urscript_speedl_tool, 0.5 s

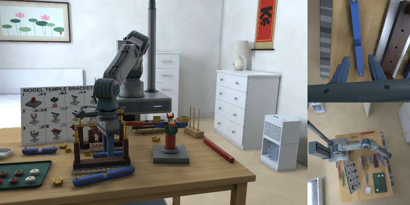R -157 351 849, 0 100 0, -47 0 88, 37. Base. Camera 1217, 0 20 98, 100 -1 0

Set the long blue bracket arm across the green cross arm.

speedl(in_tool([0.000, 0.000, 0.084, 0.00, 0.00, 0.00]), a=5)
rq_move(170)
set_base([0.000, 0.000, 0.000])
